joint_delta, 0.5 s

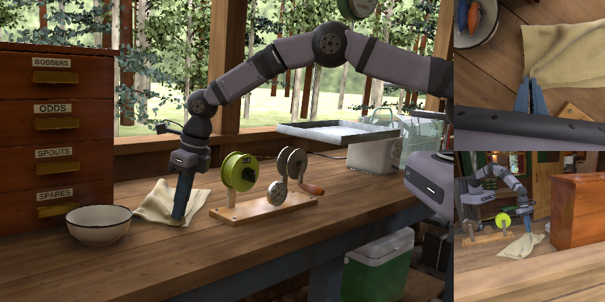R joints 13 63 62 -1 45 5, 645 -136 35, 18 -6 -98, -29 -96 0, 4. Torso joints 889. Camera 484 834 398, 5 -98 -20, -100 -7 6

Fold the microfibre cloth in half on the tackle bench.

R524489529506481472501
